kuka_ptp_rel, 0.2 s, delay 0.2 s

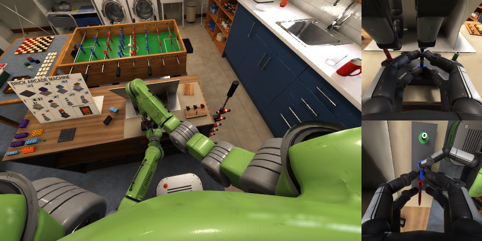R joints -36 28 29 48 131 133 -20, 521 122 886, 0 0 -100, -99 -12 0, 14, tips 19 -15 147, 18 15 147, -18 15 147, -18 -15 147. L joints -28 -32 24 92 107 36 -29, 512 104 830, 94 2 -34, 2 -100 0, 4, tips 19 10 146, 18 -10 146, -18 -5 146, -18 8 146. Torso joints 717. Base. Camera 98 -9 1546, 49 -8 -87, -16 -99 0

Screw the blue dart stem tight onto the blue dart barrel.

R: PTP_REL {A1 0.34, A2 -3.67, A3 6.23, A4 -3.14, A5 0.84, A6 -1.17, A7 -24.41}
R: GRIP(14.6)
L: PTP_REL {A1 0.00, A2 1.00, A3 -1.96, A4 1.32, A5 0.49, A6 0.19, A7 -0.69}
L: GRIP(0.0)
